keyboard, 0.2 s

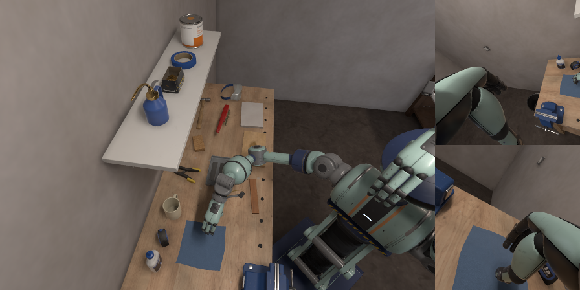R -14 1039 404, -9 99 -14, -43 -16 -89, 36, tips 15 21 125, 21 72 125, 4 72 126, -12 73 122. L 378 450 281, 0 100 0, 81 0 59, 96, tips 15 12 123, 21 -106 124, 4 -106 125, -13 -107 122. Camera 1144, 0 76 64, 100 0 0

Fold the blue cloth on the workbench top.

R> a37 f18 s22 i2 q4
